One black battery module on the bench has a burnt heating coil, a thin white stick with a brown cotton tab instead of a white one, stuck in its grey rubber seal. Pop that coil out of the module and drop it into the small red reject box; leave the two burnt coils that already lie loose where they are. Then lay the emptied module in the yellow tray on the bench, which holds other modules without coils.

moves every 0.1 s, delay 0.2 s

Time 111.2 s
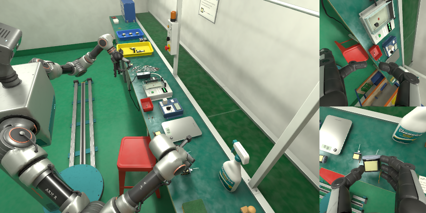C542 R524681369542584535563500423035t500473644i523525646m500526646r477525646e443670302 L437667535555582483578443476024t500522629i523402634m500480630r477398630e343673551

B502555509
B502558510
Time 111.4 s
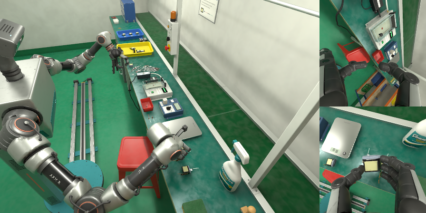C542 R522682383542584535564500424035t500473644i523525646m500526646r477525646e441670314 L432667548555582484579443477024t500522629i523402634m500480630r477398630e337673563

B503560511
B504562511
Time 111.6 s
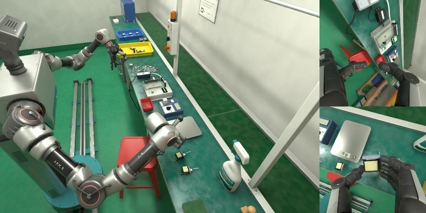C542 R518682398541584536566500425035t500473644i523525646m500526646r477525646e438670328 L426667561555582485579443478024t500522629i523402634m500480630r477398630e331673575

B505564511
B506565511
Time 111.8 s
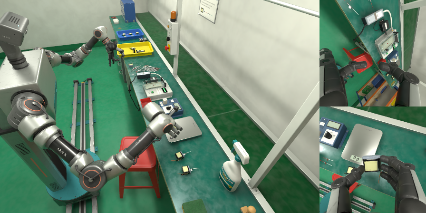C542 R515682411541584536567500425035t500473644i523525646m500526646r477525646e437670336 L421667573555582485579443479024t500522629i523402634m500480630r477398630e327673582

B506567512
B506568512
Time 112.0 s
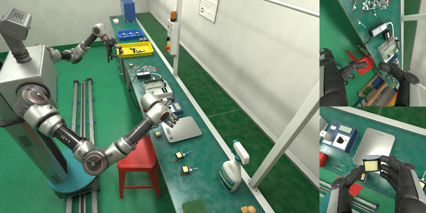C542 R511682428540584537568500427035t500473644i523525646m500526646r477525646e434670352 L415667588556582486580443481024t500522629i523402634m500480630r477398630e321673596

B507569512
B509570512
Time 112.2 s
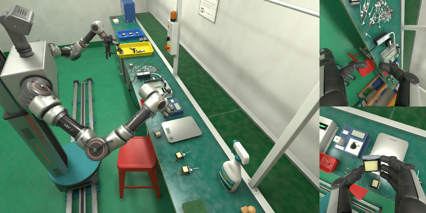C542 R506682451539584538570500428035t500473644i523525646m500526646r477525646e430670376 L405667608556582488580443482024t500522629i523402634m500480630r477398630e309673617

B509572513
B509573513
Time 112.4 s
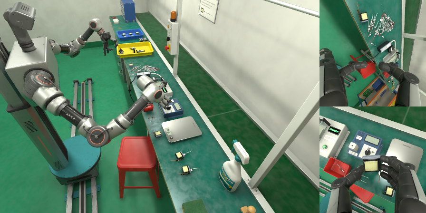C542 R501682469539584539571500430035t500473644i523525646m500526646r477525646e427670394 L398667625556582489580443484024t500522629i523402634m500480630r477398630e302673632

B511573513
B512573513
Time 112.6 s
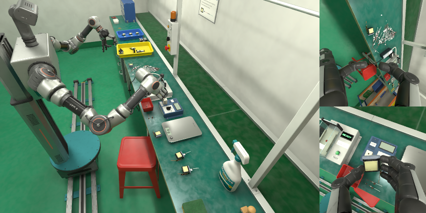C542 R498682484538584539572500431035t500473644i523525646m500526646r477525646e425670403 L392667638556582490581443485024t500522629i523402634m500480630r477398630e298673640

B512573513
B513573513
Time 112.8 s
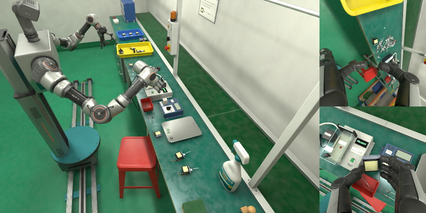C542 R493681504537584540573500432035t500473644i523525646m500526646r477525646e422670421 L384667656557582491581443487024t500522629i523402634m500480630r477398630e290673655

B514573513
B514573513
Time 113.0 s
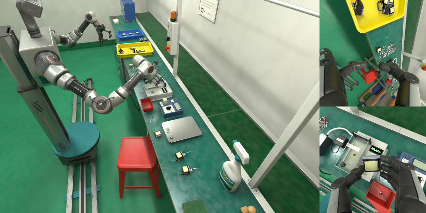C542 R487682529536584541575500434035t500473644i523525646m500526646r477525646e417670449 L374667678557582492581443489024t500522629i523402634m500480630r477398630e278673679

B515573512
B516572512
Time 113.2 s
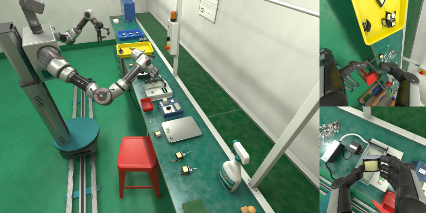C542 R482682548535584542576500436035t500473644i523525646m500526646r477525646e414670467 L366667695557582493581443491024t500522629i523402634m500480630r477398630e270673694

B517571513
B517570513
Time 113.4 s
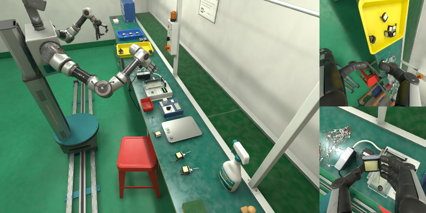C542 R477682568534584542578500437035t500473644i523525646m500526646r477525646e410670485 L358667713557582494582443492024t500522629i523402634m500480630r477398630e262673710

B517569512
B518567512
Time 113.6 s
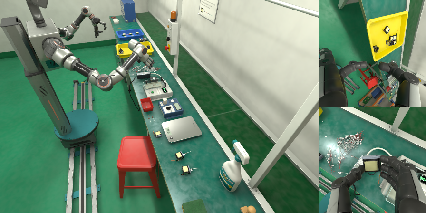C542 R472682587533584543579500439035t500473644i523525646m500526646r477525646e407670503 L350667730557582495582443494024t500522629i523402634m500480630r477398630e254673725

B518566512
B518565512
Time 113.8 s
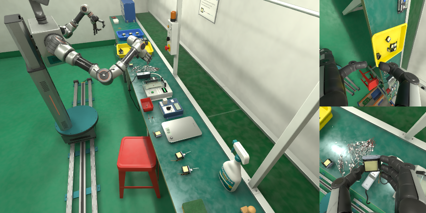C542 R467682606533584544580500440035t500473644i523525646m500526646r477525646e404670521 L342667746557582497582443495024t500522629i523402634m500480630r477398630e247673739

B519563511
B519561511
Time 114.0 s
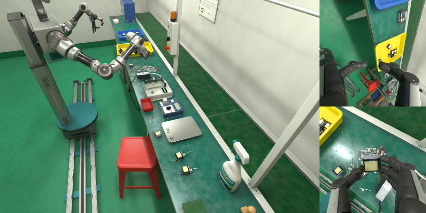C542 R462682624532584544581500442035t500473644i523525646m500526646r477525646e400670537 L335667762557582498582443497024t500522629i523402634m500480630r477398630e239673753

B518559511
B518557511
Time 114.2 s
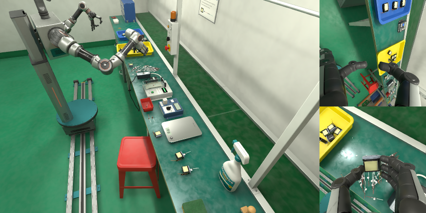C542 R457682641531584545582500443035t500473644i523525646m500526646r477525646e397670553 L328667777557582499582443498024t500522629i523402634m500480630r477398630e233673766

B518555510
B518553510
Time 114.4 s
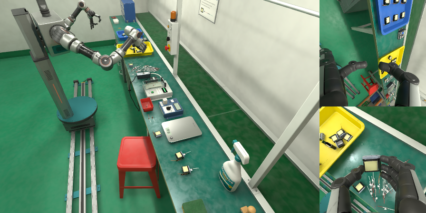C542 R453682657530584545583500444035t500473644i523525646m500526646r477525646e394670569 L321667790557582500582443500024t500522629i523402634m500480630r477398630e226673779

B518550509
B517548509
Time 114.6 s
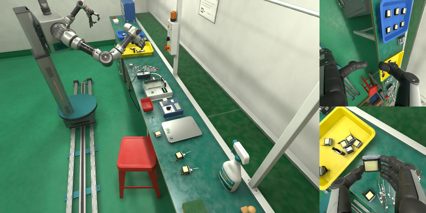C542 R449682672530584546584500446035t500473644i523525646m500526646r477525646e391670583 L315667803557582500582443501024t500522629i523402634m500480630r477398630e220673790

B516545508
B516542508
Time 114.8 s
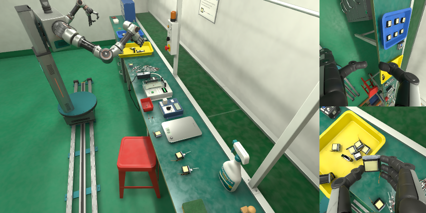C542 R445682686529584546585500447035t500473644i523525646m500526646r477525646e389670596 L310667815557582501582443502024t500522629i523402634m500480630r477398630e214673801

B515540508
B514538507
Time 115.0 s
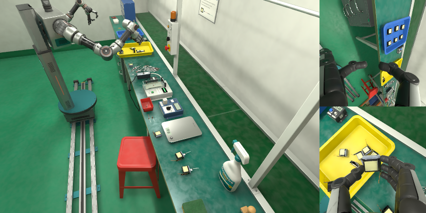C542 R441682698529584546585500448035t500473644i523525646m500526646r477525646e386670607 L304667826557582502582443503024t500522629i523402634m500480630r477398630e210673810

B514535506
B513531506
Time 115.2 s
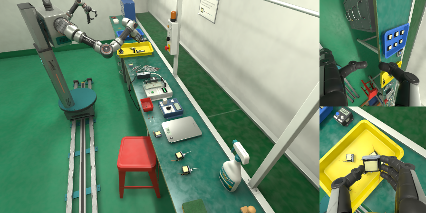C542 R438682709528584547586500449035t500473644i523525646m500526646r477525646e384670617 L300667835557582503582443504024t500522629i523402634m500480630r477398630e205673818

B512528506
B510526505
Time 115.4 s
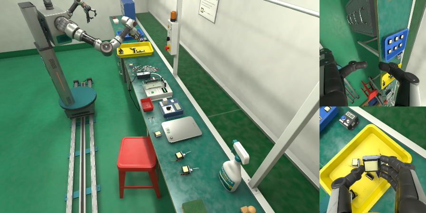C542 R435682718528584547586500450035t500473644i523525646m500526646r477525646e382670626 L296667843557582503582443505024t500522629i523402634m500480630r477398630e202673825

B509523504
B509520504
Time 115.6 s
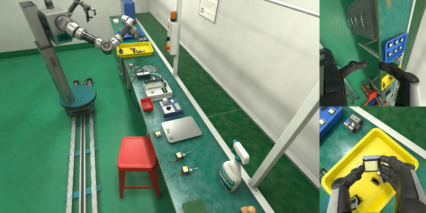C542 R434682724527584547587500450035t500473644i523525646m500526646r477525646e382670630 L294667848557582503582443505024t500522629i523402634m500480630r477398630e200673828

B507517504
B506514503
